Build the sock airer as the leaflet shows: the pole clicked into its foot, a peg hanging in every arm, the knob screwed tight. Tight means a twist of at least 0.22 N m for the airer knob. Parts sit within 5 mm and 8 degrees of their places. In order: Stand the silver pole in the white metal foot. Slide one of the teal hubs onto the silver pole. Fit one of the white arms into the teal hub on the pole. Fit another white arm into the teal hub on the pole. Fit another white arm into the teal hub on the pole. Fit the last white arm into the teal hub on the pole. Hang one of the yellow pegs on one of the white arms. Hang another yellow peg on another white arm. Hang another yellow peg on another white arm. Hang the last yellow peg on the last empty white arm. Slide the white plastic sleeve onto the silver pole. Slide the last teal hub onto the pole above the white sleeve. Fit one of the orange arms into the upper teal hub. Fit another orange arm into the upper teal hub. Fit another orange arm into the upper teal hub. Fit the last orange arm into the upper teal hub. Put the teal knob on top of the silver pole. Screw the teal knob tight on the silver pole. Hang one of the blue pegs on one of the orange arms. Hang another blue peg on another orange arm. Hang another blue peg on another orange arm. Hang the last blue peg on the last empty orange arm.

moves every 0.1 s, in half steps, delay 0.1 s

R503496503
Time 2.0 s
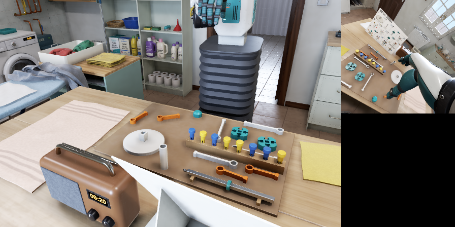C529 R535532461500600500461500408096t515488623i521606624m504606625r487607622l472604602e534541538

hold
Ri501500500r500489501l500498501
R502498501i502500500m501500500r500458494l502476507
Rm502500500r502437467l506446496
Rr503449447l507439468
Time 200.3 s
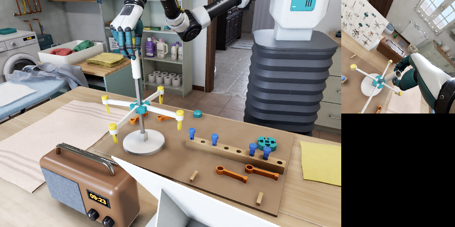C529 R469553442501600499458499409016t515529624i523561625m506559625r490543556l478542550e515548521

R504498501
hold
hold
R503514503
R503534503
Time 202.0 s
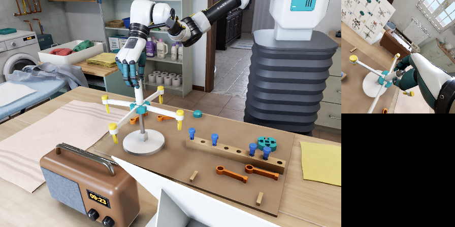C529 R469575442501600499458499409016t514529624i524561625m506559625r490543556l478542550e517555530

hold
Rt500505499i500497499m500498499
R502496501t501500500i500501500m501500500
Rt500498500i500502500m500502500
Rt500496500i500504500m500504500
Rt500490500i500512500m499513500r500499502l500499501
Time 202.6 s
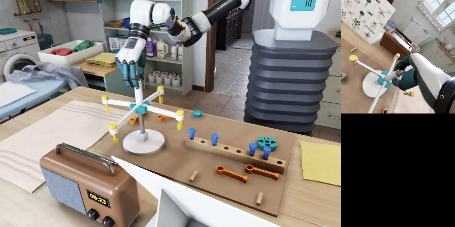C529 R469576442501600499458499409020t515527624i524562626m506561625r490543556l478542550e517556530

Rt500492500m500512500r500497503l501498505
Rt500496500i500507500r500499505l500499504
Rr500499503l501498504
Rr500500502l501499504
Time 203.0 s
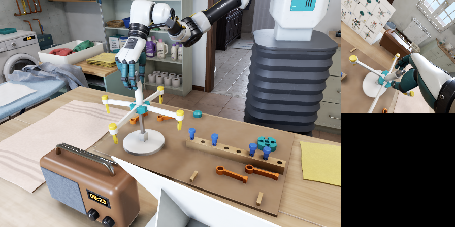C529 R469575442501600499458499409039t514519624i524573626m506573625r490541560l478540555e517556530

Rr500501504l501499504
Rr500500504
R504496501r500500502
Rr500500502l500500501
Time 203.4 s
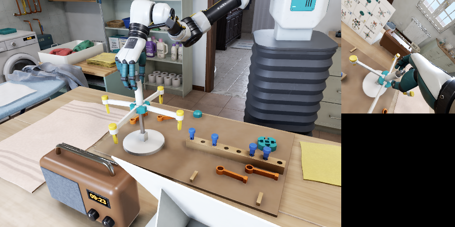C529 R469575442501600499458499409039t514520624i524573626m506573625r490541564l479539559e517556530

Rr500499501
hold
R502492501t501494500i500506500m500506500r500499501
R502478501t501484500i500516500m500516500
R502460501
R502446501500498500500t500490500
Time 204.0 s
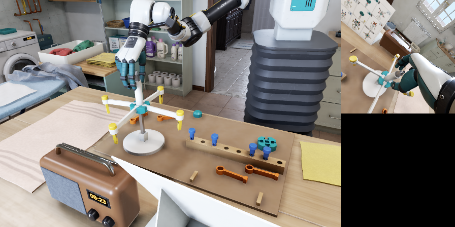C529 R469573442501600499458499409058t515510625i524584626m506584625r490540566l479539560e516554529

R502442501m500503500
R502448501
R502458501
R502474501
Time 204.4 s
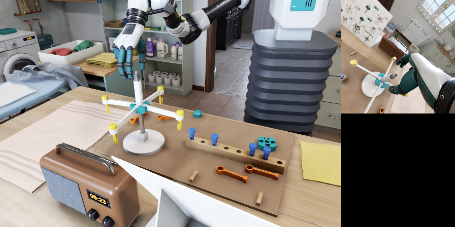C529 R469563442501600499459499409070t515504624i524589626m506589625r490540566l479539560e515551525

hold
hold
hold
B500504500
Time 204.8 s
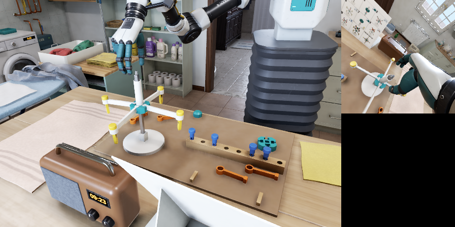C529 R469561442501600499459499409070t515504624i524589626m506589625r490540566l479539560e515550525

B499514499
B497529498
B496543497
B496552497
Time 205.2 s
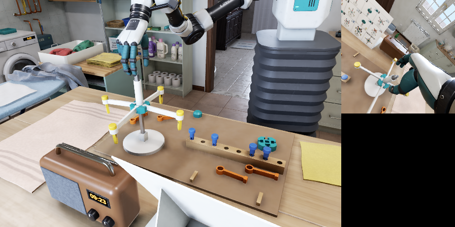C529 R477562441502600499458500409070t515504624i524589626m506589625r490540566l479539560e526551524

B496554496
B496550497
B497542497
B498528498
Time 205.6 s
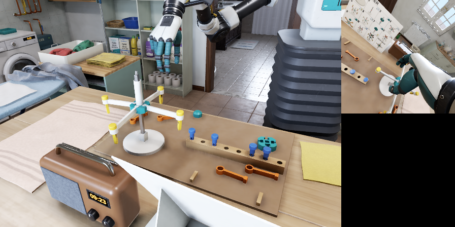C529 R500560439500600499458499409070t515504624i524589626m506589625r490540566l479539560e546550522

B499512499
hold
hold
hold
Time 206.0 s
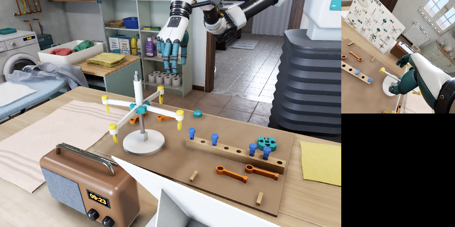C529 R500562439501600499457499410070t515504624i524589626m506589625r490540566l479539560e549550521

hold
hold
hold
hold
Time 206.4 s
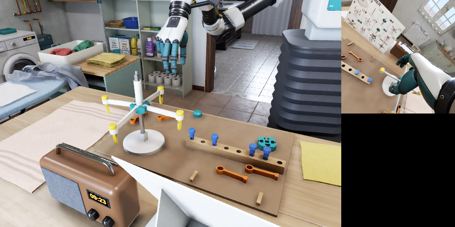C529 R502561439501600499458499409070t515504624i524589626m506589625r490540566l479539560e549551521

hold
hold
hold
R523508499
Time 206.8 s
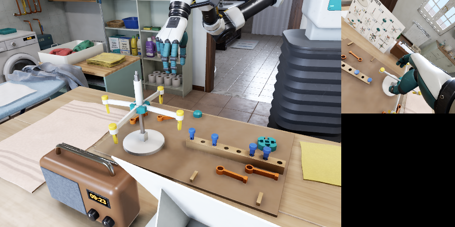C529 R501561439501600499457499409070t515504624i524589626m506589625r490540566l479539560e549550521

R545526497499498498500
R573550495498496493500
R590566492497494491500
R605578490497492489500
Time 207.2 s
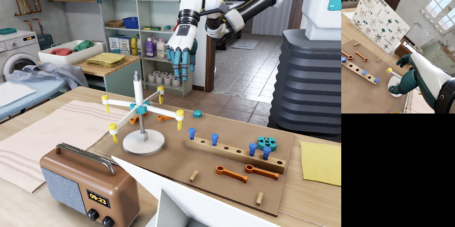C529 R514571438505600498460500408070t515504624i524589626m506589625r490540566l479539560e551556528

R608580489496490486500
R610580488496488486500
R612580490496488484500
R614584491495490484500
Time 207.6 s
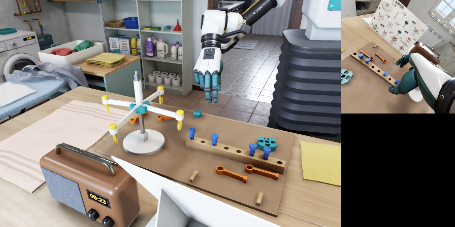C529 R537588435514599496467501406070t515504624i524589626m506589625r490540566l479539560e559569532

R609586491495490484500
R610586490496490486500
R608584489496490486500
R602576489497492489500
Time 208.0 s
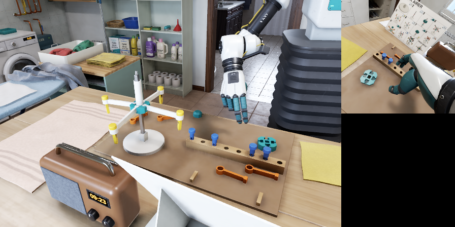C529 R559606433525597494474500404070t515504624i524589626m506589625r490540566l479539560e576583533

R586564493497494491500
R566548497497496495500
R542532500499496498500
R521514500
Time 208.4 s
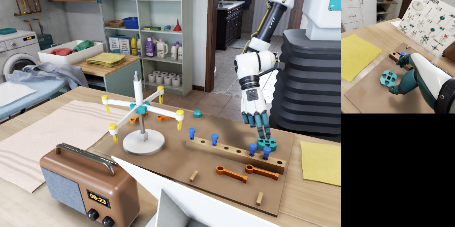C529 R573617432530595493477500403070t515504624i524589626m506589625r490540566l479539560e590590532

R508504500
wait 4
R502496499
hold
R502498499
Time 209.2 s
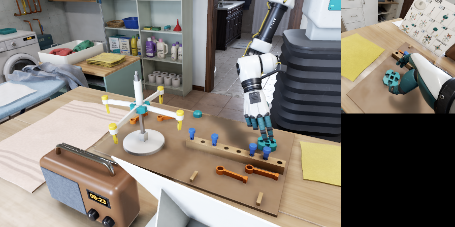C529 R574618431530595493477500403070t515504624i524589626m506589625r490540566l479539560e591590532

hold
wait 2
R504516499
R506534500
R510546501
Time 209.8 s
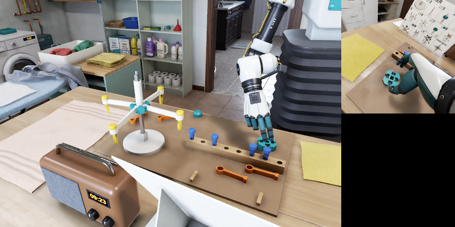C529 R575620431530595493478500403070t515504624i524589626m506589625r490540566l479539560e592591532

R511544499500502500500
R508538500
R502528499
R500514500
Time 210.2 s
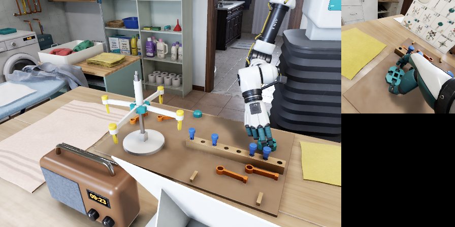C529 R576629431530595493477500403070t515504624i524589626m506589625r490540566l479539560e596592532

hold
hold
R502502501
hold
Rt500505500i500496500m500495501
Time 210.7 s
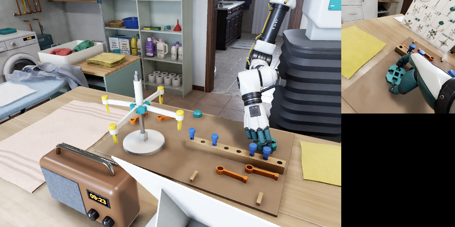C529 R576630431530595492477499403070t515504624i524589626m507588625r490540566l479539560e596592532

hold
Rt500505500i500496500
Rt500504500i500496500m499495500
Rt500504500i500495500m499495500
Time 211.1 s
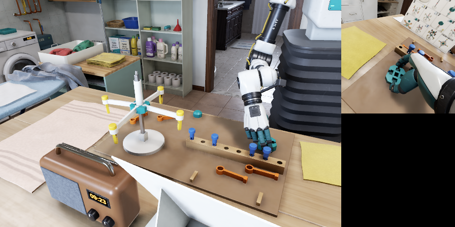C529 R575630431530595492477499403061t515509625i524584626m507587625r490540566l479539560e596592532

R503502503t500504500i500495500m499500500
Rt500504500i500495500
Rt499500500i500499500m500499500
Rt500506500i499497500m500495500r500500499l500500499
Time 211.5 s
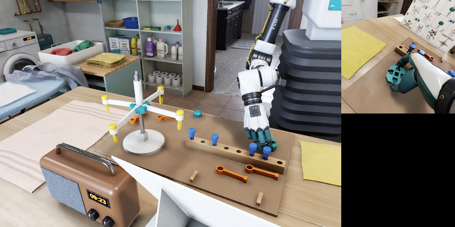C529 R576630431530595492477499403057t515511625i524581626m507586625r490540566l479539560e596592532

Rt501513498i499494499m499492499r500500497l501500497
Rt502518498i499492499m499490499
Ri499491499r500500497l501501497
Rt501516498i499487499m500492500r500500497l501501497
hold
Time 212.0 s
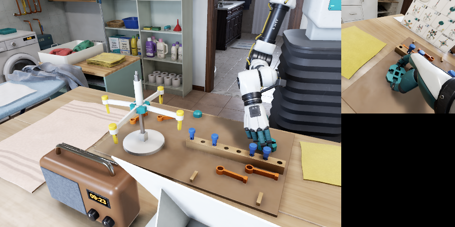C529 R576630431530595492477499403052t515515624i524581625m506582624r490540562l479539556e596592532

Rr500500497l500500498
Rr500500497l500500498
hold
R503498503
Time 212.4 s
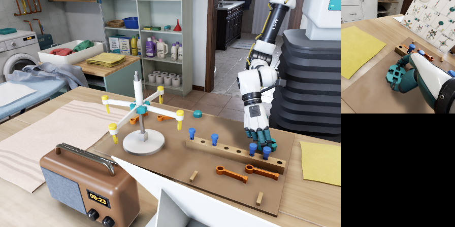C529 R575630431530595492477499403051t515515624i524580626m507582625r490540559l479540553e596592532

R501484502t502517497m499493499r500501498l500501499
R499464504
R493444502500504500500
R487430502500508500500r499501499l500501499
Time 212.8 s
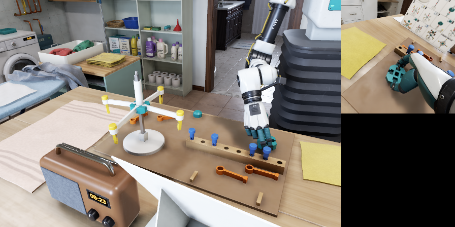C529 R575626431530595493476500403051t515514624i524580626m506581625r490541557l479541552e594591533

R459420504502518501500
R431414506502530501500
R410412506500540500500r500502499
R403412508500548500500
